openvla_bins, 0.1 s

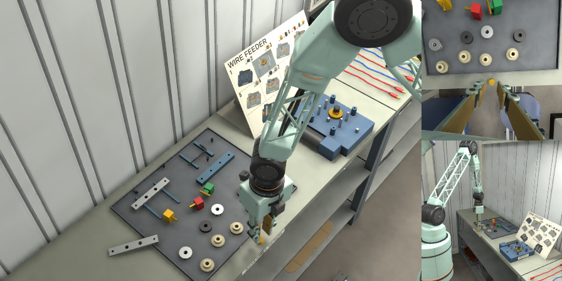R 148 265 1422, 2 65 76, 80 -46 37, 34. Base. Camera 2099, -3 -65 -76

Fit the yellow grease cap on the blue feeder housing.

128 132 133 128 128 128 49 128 128 128
